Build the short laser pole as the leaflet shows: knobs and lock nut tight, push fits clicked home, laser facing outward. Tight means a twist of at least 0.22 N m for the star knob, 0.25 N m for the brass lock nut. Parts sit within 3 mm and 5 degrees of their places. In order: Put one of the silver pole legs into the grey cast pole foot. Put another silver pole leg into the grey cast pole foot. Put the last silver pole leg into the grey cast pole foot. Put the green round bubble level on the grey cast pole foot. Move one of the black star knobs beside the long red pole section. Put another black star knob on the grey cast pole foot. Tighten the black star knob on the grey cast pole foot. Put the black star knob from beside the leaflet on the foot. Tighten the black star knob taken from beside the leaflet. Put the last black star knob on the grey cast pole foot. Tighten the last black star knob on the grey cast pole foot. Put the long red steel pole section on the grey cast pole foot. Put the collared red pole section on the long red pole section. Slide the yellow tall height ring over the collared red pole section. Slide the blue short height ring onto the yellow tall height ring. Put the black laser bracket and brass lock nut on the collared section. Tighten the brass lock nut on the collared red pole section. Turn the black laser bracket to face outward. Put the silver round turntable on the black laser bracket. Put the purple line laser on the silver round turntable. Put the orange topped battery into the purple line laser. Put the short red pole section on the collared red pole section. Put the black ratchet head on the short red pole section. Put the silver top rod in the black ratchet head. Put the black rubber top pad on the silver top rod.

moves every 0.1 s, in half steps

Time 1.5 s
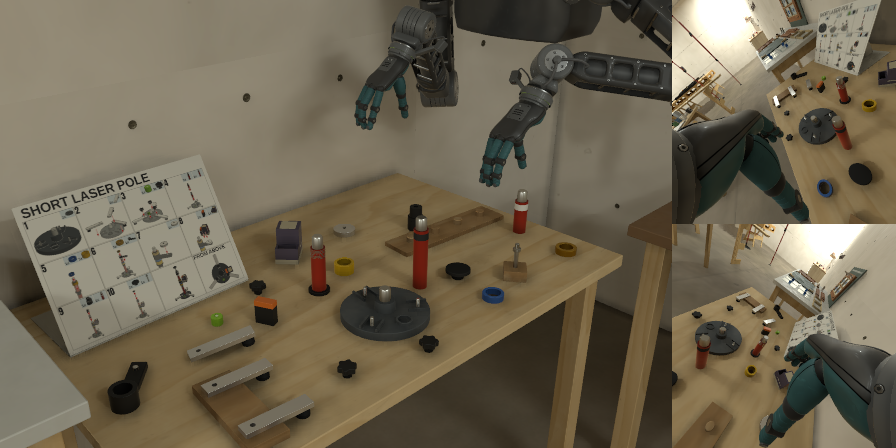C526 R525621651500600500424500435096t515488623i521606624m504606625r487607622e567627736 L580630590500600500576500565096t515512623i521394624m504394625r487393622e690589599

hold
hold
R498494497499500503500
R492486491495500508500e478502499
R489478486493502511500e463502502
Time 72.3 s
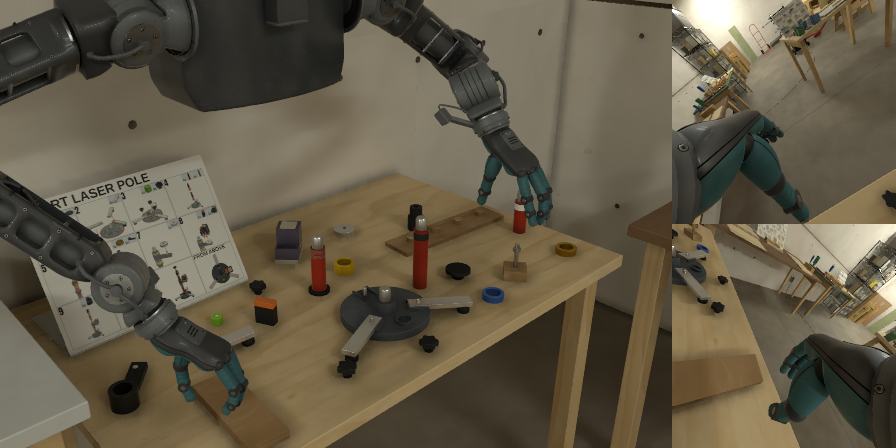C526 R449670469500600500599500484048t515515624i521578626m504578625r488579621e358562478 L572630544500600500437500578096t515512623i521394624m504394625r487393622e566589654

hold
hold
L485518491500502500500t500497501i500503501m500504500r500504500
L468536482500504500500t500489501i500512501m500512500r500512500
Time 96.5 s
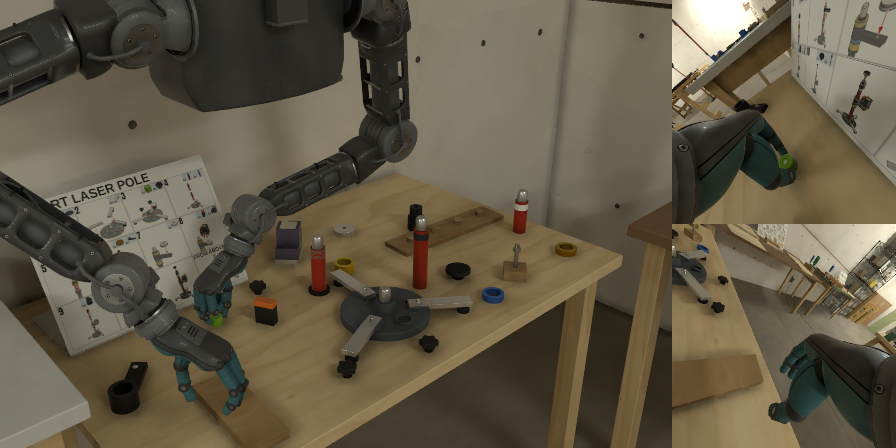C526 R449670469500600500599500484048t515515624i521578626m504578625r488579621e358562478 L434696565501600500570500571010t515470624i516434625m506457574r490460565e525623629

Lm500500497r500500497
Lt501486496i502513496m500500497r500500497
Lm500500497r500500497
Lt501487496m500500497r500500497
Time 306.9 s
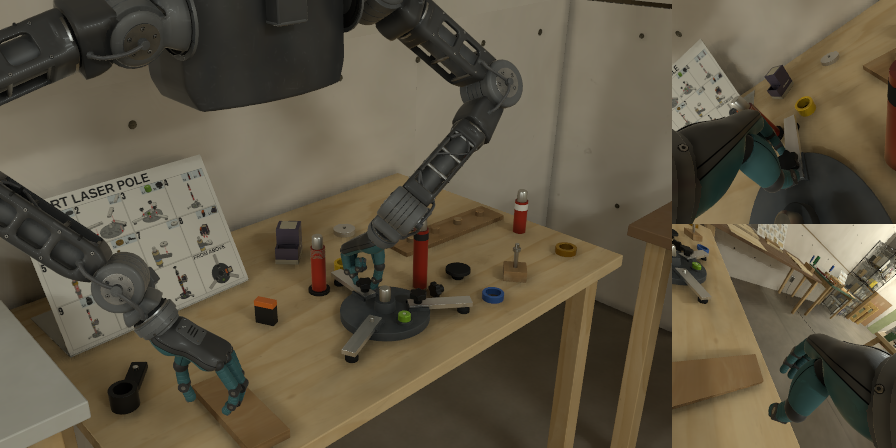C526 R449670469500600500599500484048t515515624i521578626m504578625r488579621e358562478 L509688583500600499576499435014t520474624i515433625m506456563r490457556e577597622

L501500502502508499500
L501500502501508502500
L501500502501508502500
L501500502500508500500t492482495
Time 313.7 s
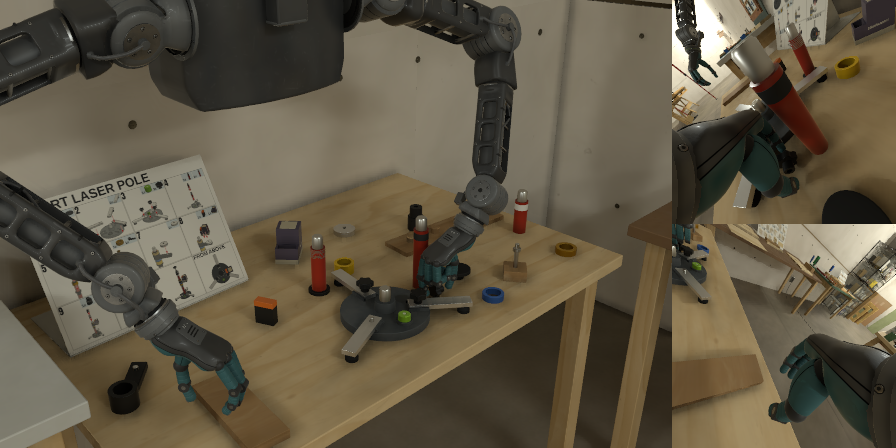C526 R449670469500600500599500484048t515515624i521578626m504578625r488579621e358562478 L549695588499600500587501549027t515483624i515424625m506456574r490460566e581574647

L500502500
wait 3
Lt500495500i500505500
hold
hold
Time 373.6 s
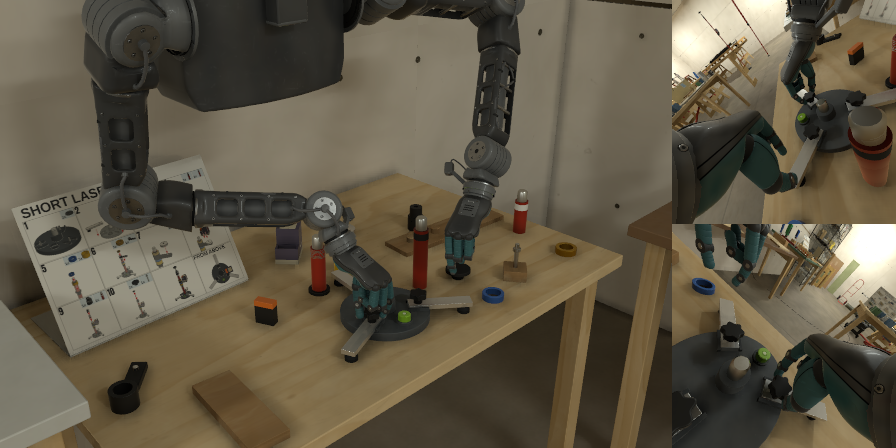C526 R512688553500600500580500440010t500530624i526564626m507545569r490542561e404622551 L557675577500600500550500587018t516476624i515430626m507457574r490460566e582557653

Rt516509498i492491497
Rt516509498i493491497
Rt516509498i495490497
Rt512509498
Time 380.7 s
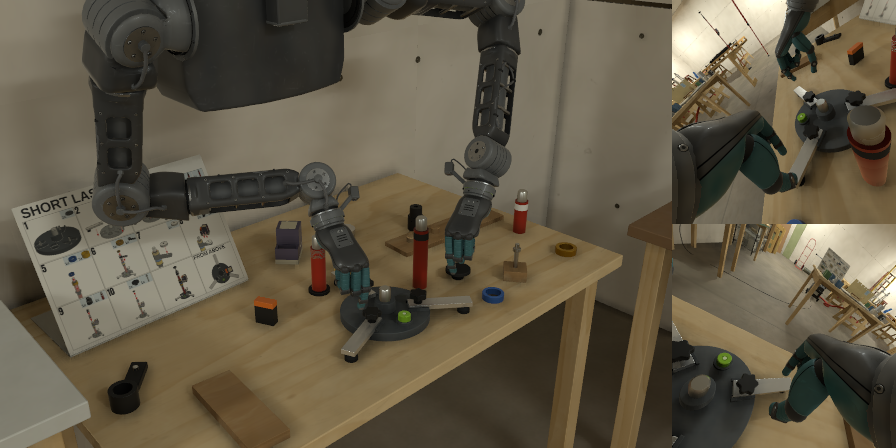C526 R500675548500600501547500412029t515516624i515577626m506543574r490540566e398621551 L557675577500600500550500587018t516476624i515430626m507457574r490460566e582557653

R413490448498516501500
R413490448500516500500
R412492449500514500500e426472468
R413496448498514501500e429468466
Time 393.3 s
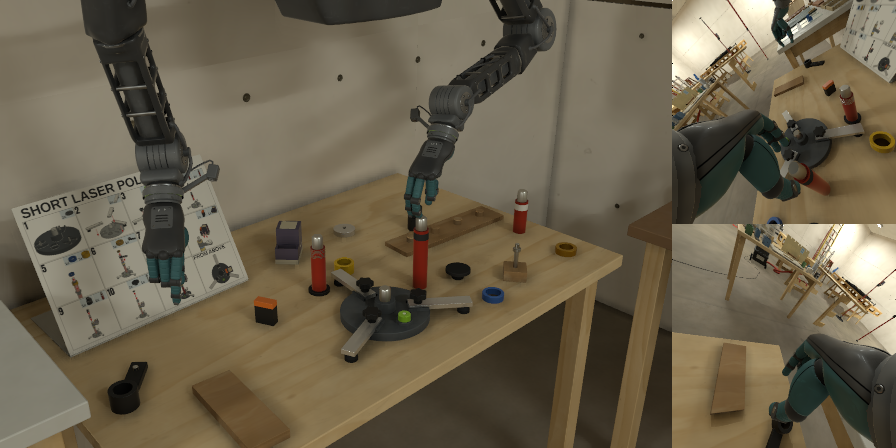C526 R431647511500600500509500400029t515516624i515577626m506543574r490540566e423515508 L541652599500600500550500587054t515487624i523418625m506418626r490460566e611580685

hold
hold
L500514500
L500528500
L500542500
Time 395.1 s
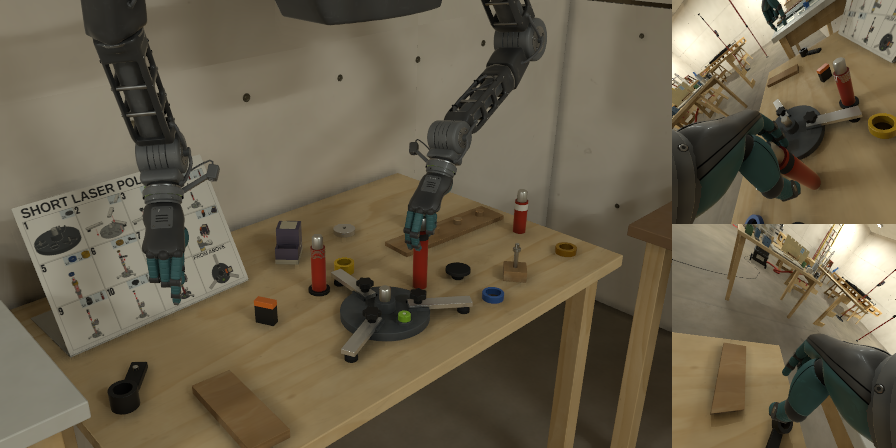C526 R431647511500600500509500400029t515516624i515577626m506543574r490540566e423515508 L541671599500600500549500587052t515487625i523420625m507420625r490460566e606584683

Li500505500m500505500
Lt500496500i500504500m500505500
Lt500496500i500504500m500505500
Lt500496500i500504500m500505500
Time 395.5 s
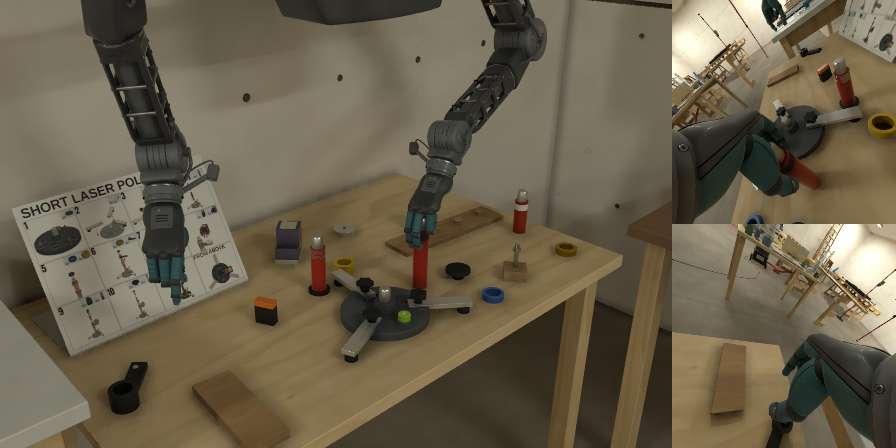C526 R431647511500600500509500400029t515516624i515577626m506543574r490540566e423515508 L541671599500600500549500587039t515481625i523426625m507427625r490460566e606584683

Lt500496500i500504500m500505500
Lt500495500i500504500m500505500
Lt500495500i500504500m500505500
Lt500495500i500504500m500505500
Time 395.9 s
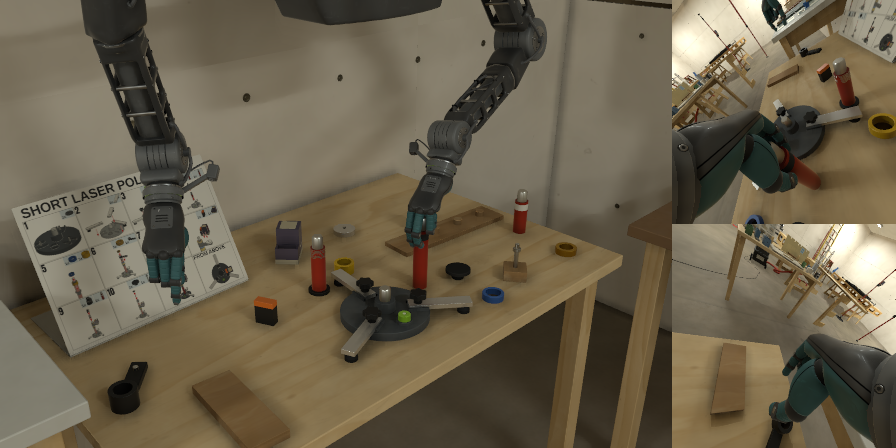C526 R431647511500600500509500400029t515516624i515577626m506543574r490540566e423515508 L541671599500600500549500587029t515476625i523431625m507432625r490460566e606584683

Lt500500499i500504500m499500500
Li500504500m500500499
Lt500494499i500501500m500503499
Lt501485497i500503499m500507498r500500497
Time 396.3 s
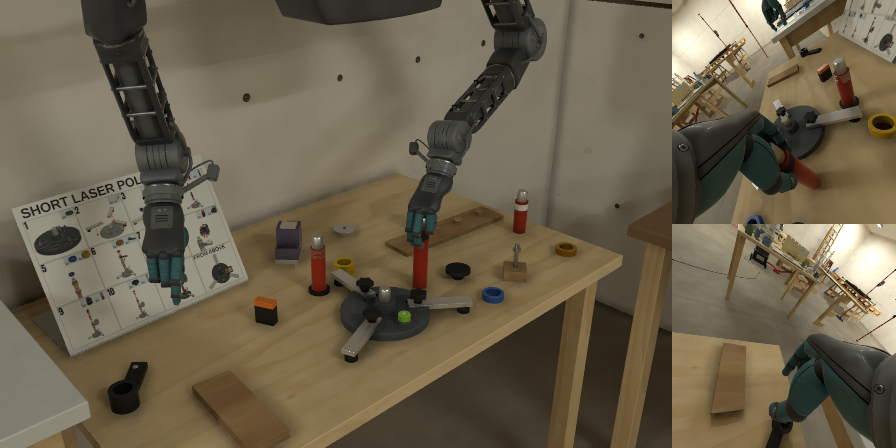C526 R431647511500600500509500400029t515516624i515577626m506543574r490540566e423515508 L541671599500600500549500587028t515476624i524434626m506433625r490460566e606584683

Lt501482496i499505498m500508497
Lt501485496i499506498r500500497
Lm500509497r500500497
L500500500t501485496i499507498r500500497
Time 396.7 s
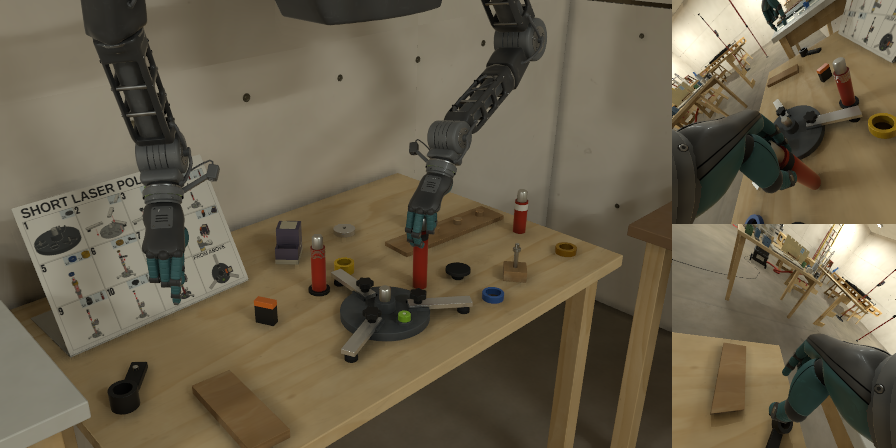C526 R431647511500600500509500400029t515516624i515577626m506543574r490540566e423515508 L541671599500600500549500587025t516474624i524433625m507434625r490460562e606584683

Lr500500497
L500498500t501484496m499509497r500499497
L500484500
L496466498r500499497e514492500
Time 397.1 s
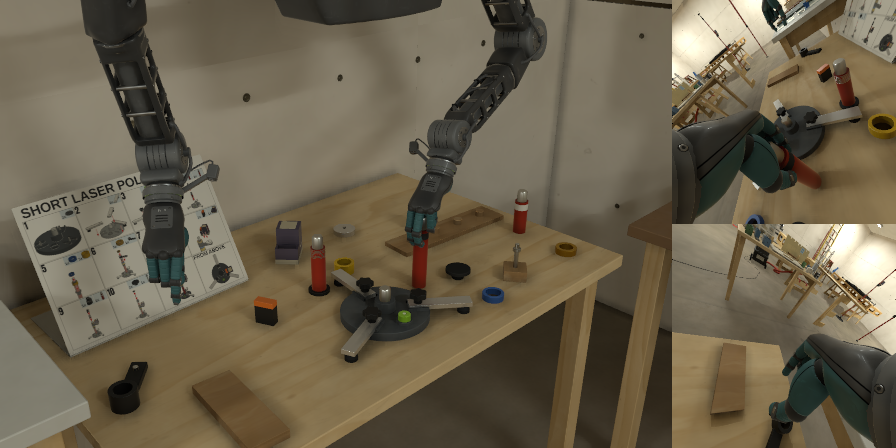C526 R431647511500600500509500400029t515516624i515577626m506543574r490540566e423515508 L541670599500600500549500587025t516474624i524434625m506434625r490459559e606584683

L494448490500498500500t501483496m500509497
L487438480500494500500t501482495i499508498m500510496r500499498
L477438470500490500500t501480494i499509498m500511496
L471444461500486500500r500499499
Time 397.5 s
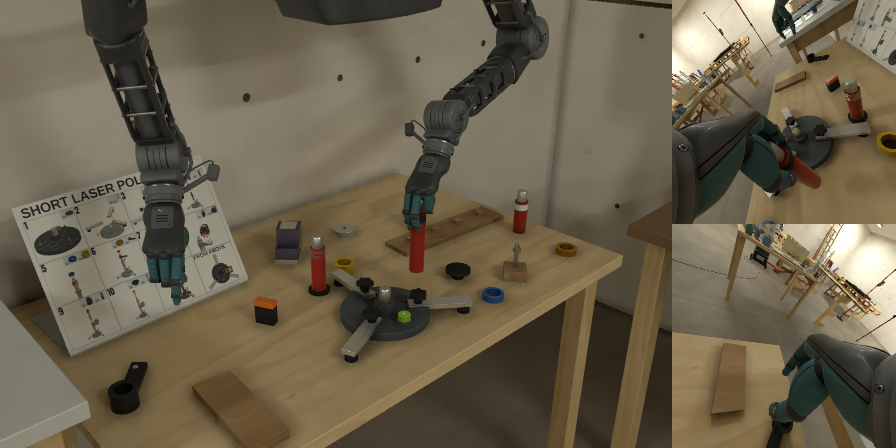C526 R431648511500600500509500400029t515516624i515577626m506543574r490540566e423515508 L538658595500600500545500589025t516473624i524434625m506434625r490458556e606584683

L466456453500482500500
L460468447500480500500
L457482442500480500500
L455490439500480500500
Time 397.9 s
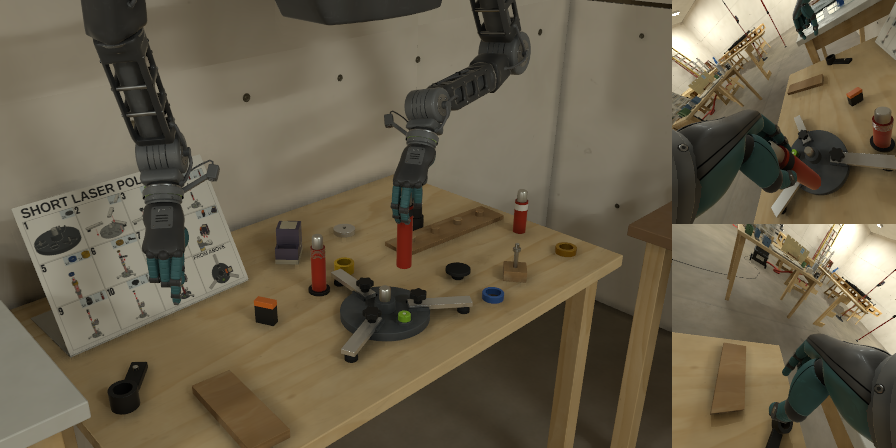C526 R431647511500600500509500400029t515516624i515577626m506543574r490540566e423515508 L530650584500600500532500595024t516473624i524434625m506434625r490457555e594592677

L455496439500480500500
L460502443500482500500
L470506455500486500500e453518466
L480506468497490499500e470510474
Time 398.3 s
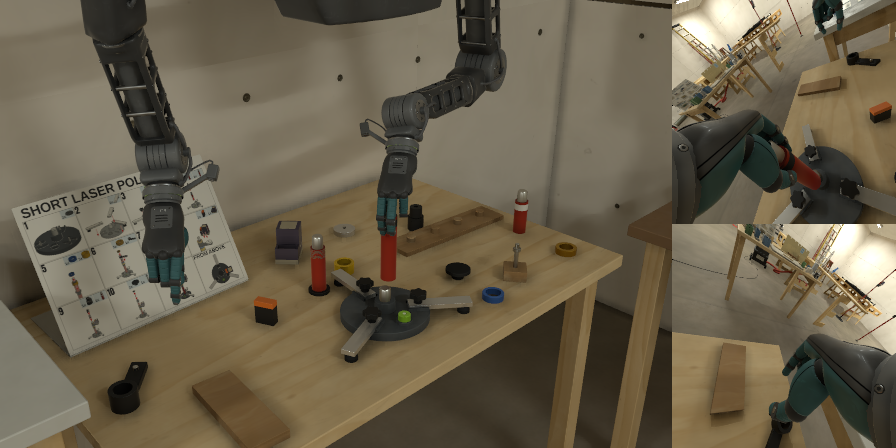C526 R431647511500600500509500400029t515516624i515577626m506543574r490540566e423515508 L521651572500600501519499598024t516473624i524434625m506434625r490457555e580598669

L490504485
L497500495500498500500
hold
hold
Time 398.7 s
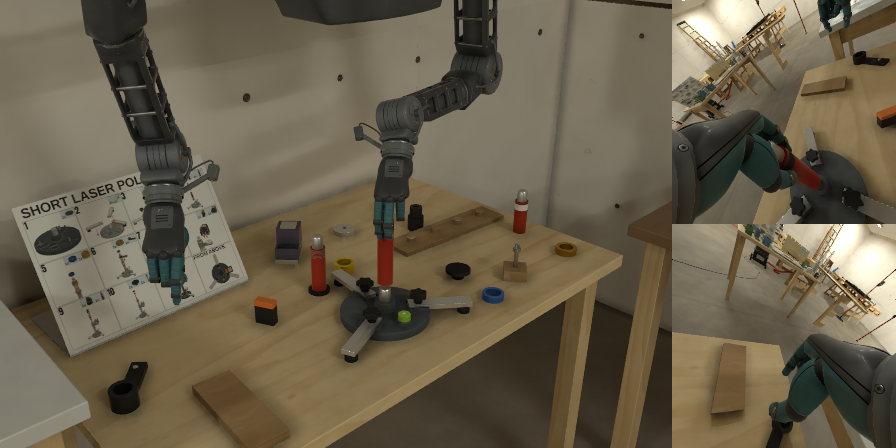C526 R431647511500600500509500400029t515516624i515577626m506543574r490540566e423515508 L520651569500600500516500599024t516473624i524434625m506434625r490457555e578598667

hold
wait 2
L500502500
L501506502
L501508502
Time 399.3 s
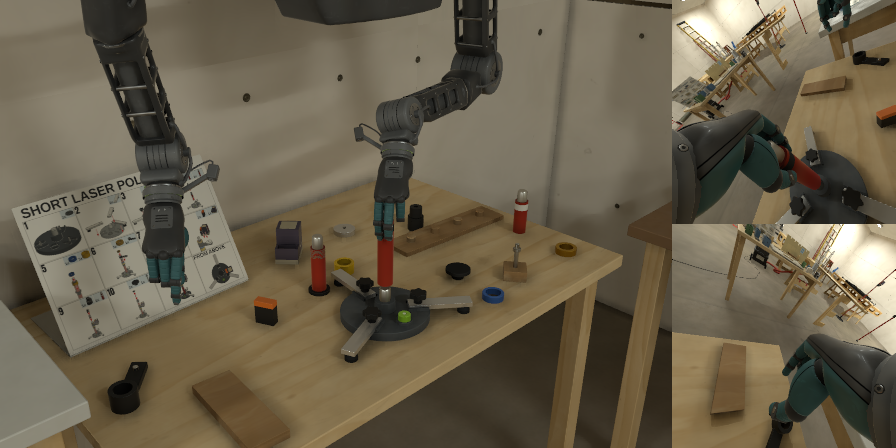C526 R431647511500600500509500400029t515516624i515577626m506543574r490540566e423515508 L520652570500600500516500599024t516473624i524434625m506434625r490457555e578598667

L500508500
L499508498
L499508498
L500508500
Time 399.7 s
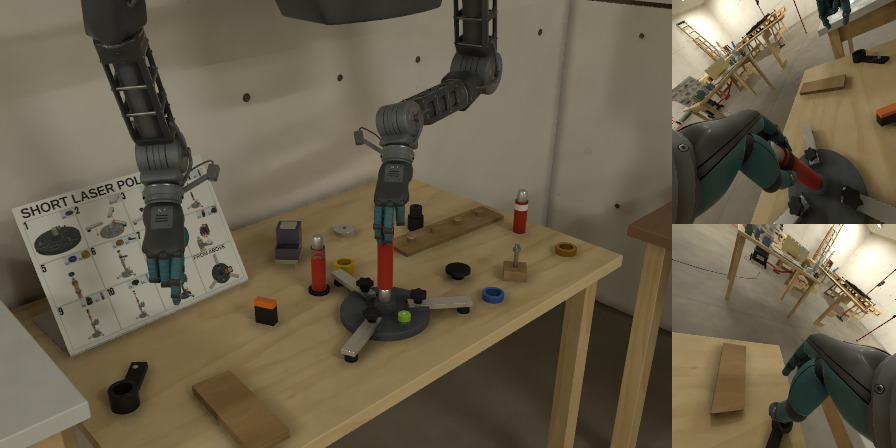C526 R431647511500600500509500400029t515516624i515577626m506543574r490540566e423515508 L520654570500600500516500599024t516473624i524434625m506434625r490457555e578599667

L500508500
L500506500
L500506500
L501508502
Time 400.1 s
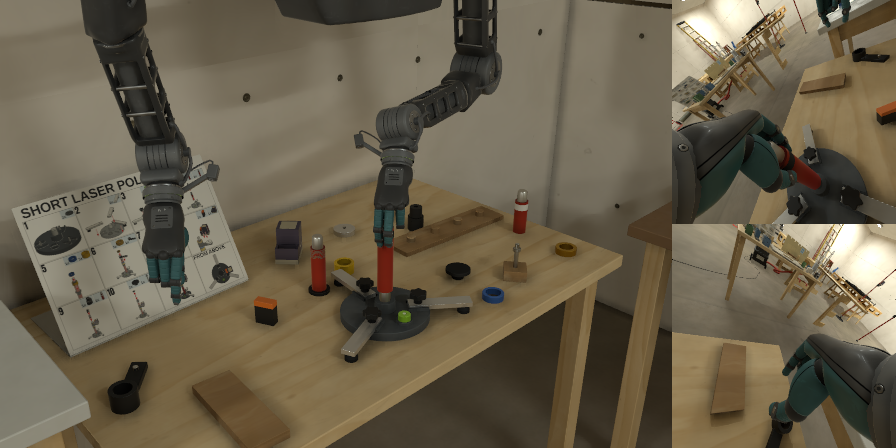C526 R431647511500600500509500400029t515516624i515577626m506543574r490540566e423515508 L520655569500600500516500599024t516473624i524434625m506434625r490457555e578599667

L501508502
L500508500
L500508500
L500506500
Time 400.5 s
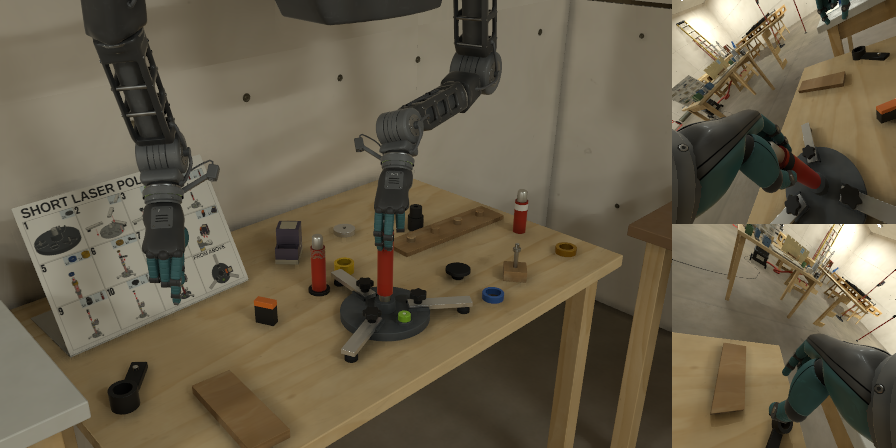C526 R431647511500600500509500400029t515516624i515577626m506543574r490540566e423515508 L520657570500600500516500599024t516473624i524434625m506434625r490457555e577599667

L500506500
L500506500
L499506498
L500508500
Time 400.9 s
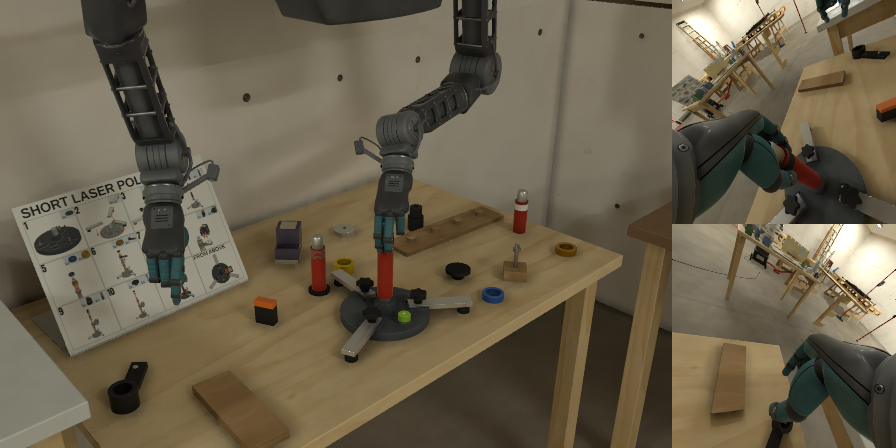C526 R431647511500600500509500400029t515516624i515577626m506543574r490540566e423515508 L520659569500600500516500599024t516473624i524434625m506434625r490457555e577599667

L500508500
L500506500
L500506500
L500508500t501481495i498509497m500512495
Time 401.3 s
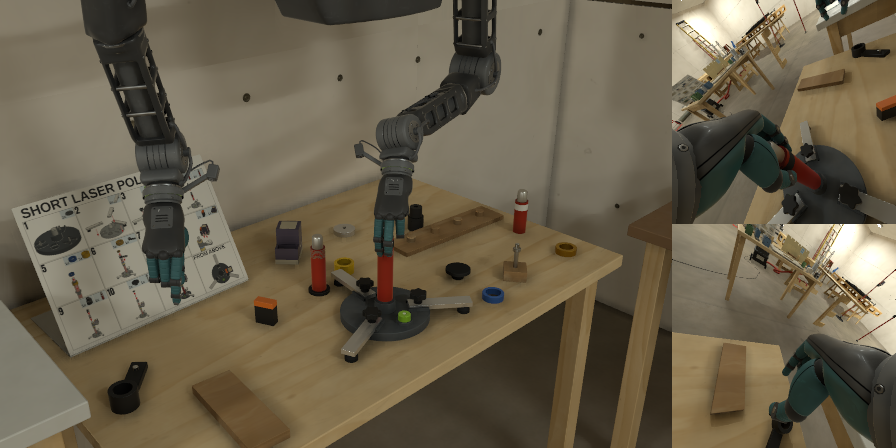C526 R431647511500600500509500400029t515516624i515577626m506543574r490540566e423515508 L520661569500600500516500599024t516473624i524434625m506434625r490457555e577599667

L500508500
L501508502
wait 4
L501502502
hold
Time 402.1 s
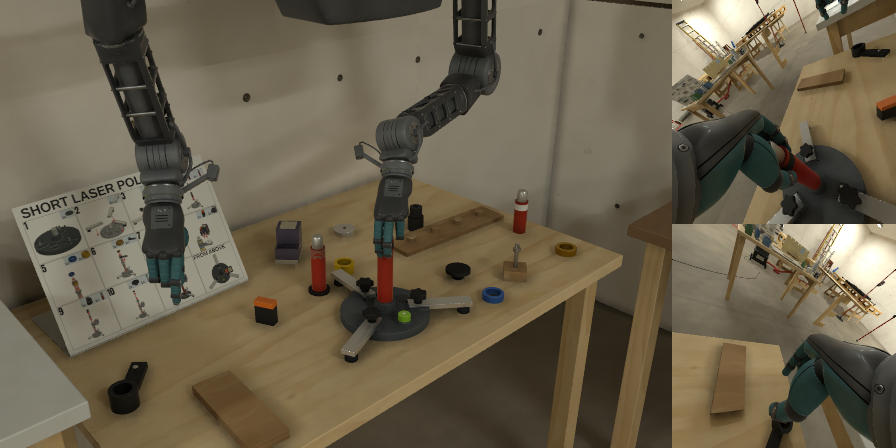C526 R431647511500600500509500400029t515516624i515577626m506543574r490540566e423515508 L520661569500600500516500599025t516474624i523434625m507434625r490457555e577599666

L501500502
hold
L501498502
hold
L501496502
hold
L501496502
hold
hold
L501500502
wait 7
Lt500487497i499507499m499509497
Lt500496499i500502499m500503499
Lt500501500i500499500m500499500
Lt500503500i500497500m500497500
L500500500t500506500i500495500m500494500r500500501
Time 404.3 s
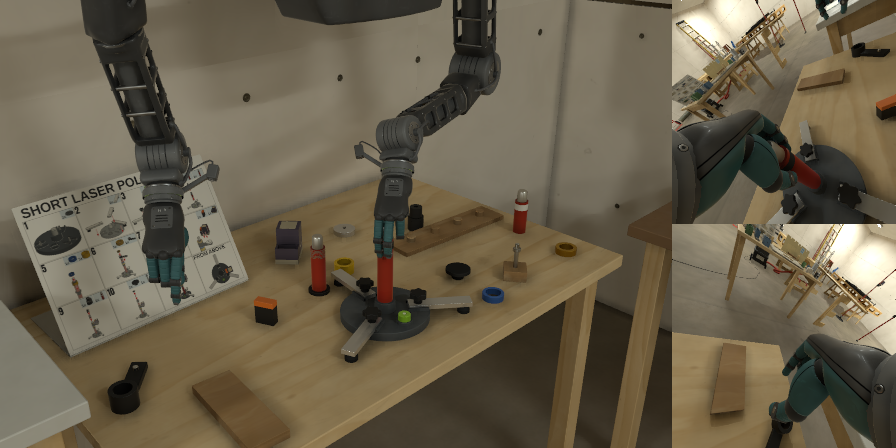C526 R431647511500600500509500400029t515516624i515577626m506543574r490540566e423515508 L520661570500600500516500599029t516475625i524431625m507432626r490457555e577599667

Lt500514500i500485500m500485500r500502505
Lt500512500i500487500m500487500r500501505
Lt499507500i500493500m500493500r500501505
Lr500501505
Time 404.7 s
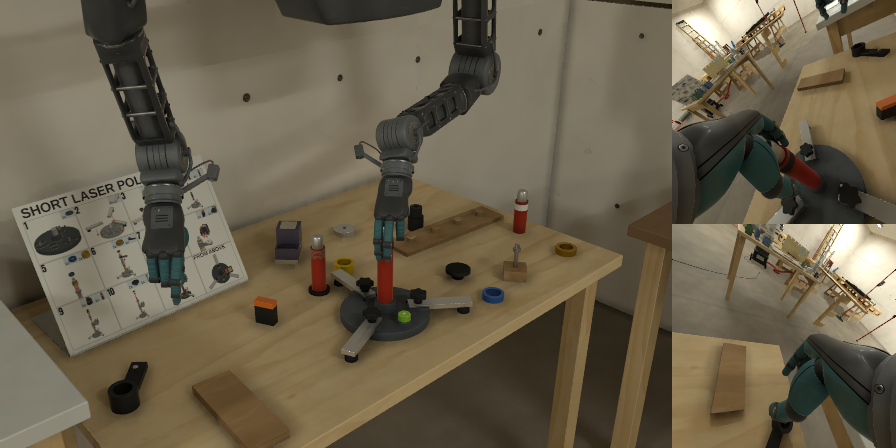C526 R431647511500600500509500400029t515516624i515577626m506543574r490540566e423515508 L520661570500600500516500599055t515488625i524418625m507418626r490459561e577599667

L500500500i500501500r500501505
hold
hold
L501474502
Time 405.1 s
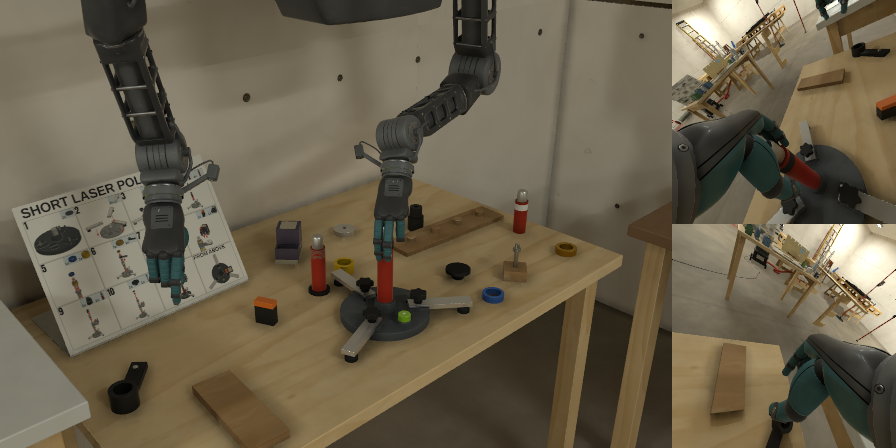C526 R431647511500600500509500400029t515516624i515577626m506543574r490540566e423515508 L520661570500600500516500599054t515488625i524418625m507418626r490460566e577599667

L499446503
L492424505500504500500
L478418514500508500500
L455440533500518500500
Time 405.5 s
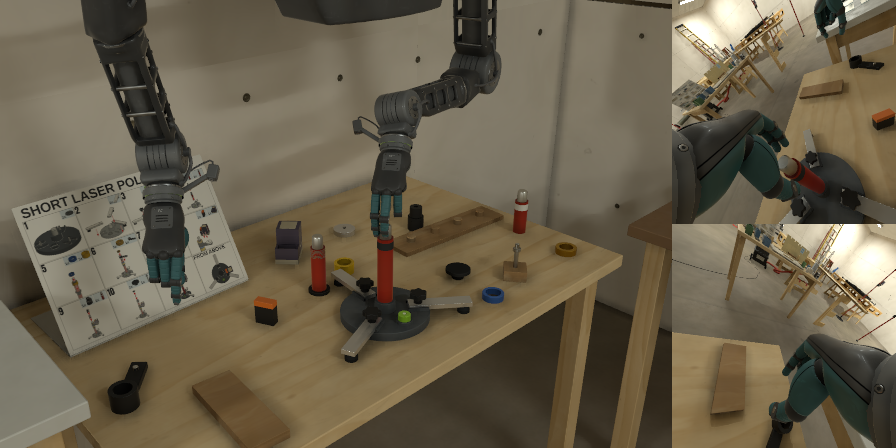C526 R431647511500600500509500400029t515516624i515577626m506543574r490540566e423515508 L518646571500600500519500598054t515488625i524419625m507418626r490460566e577598668

L435470550500526500500
L427496560500530500500e498498508
L424512559500530500500e498498504
L424526559500528500500e492500505
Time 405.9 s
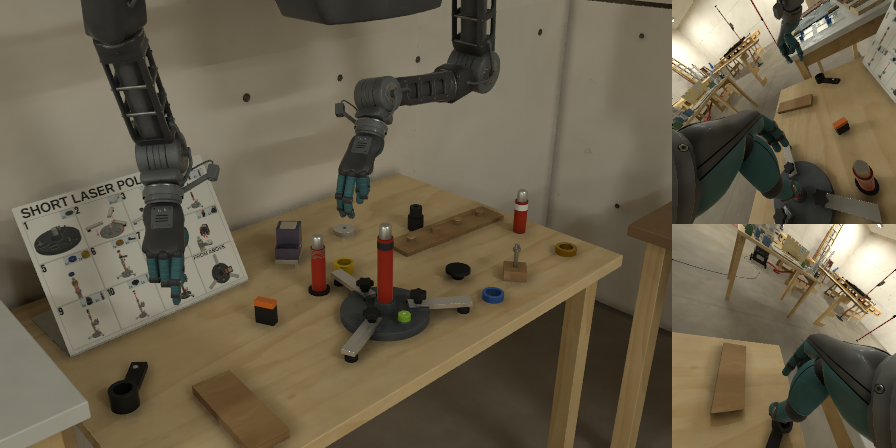C526 R431647511500600500509500400029t515516624i515577626m506543574r490540566e423515508 L503644583500600500539500592054t515488625i524418625m507418626r490460566e576598670

L427536560500526500500
L434550553500522500500
L445558541501518502500
L465554527501512502500
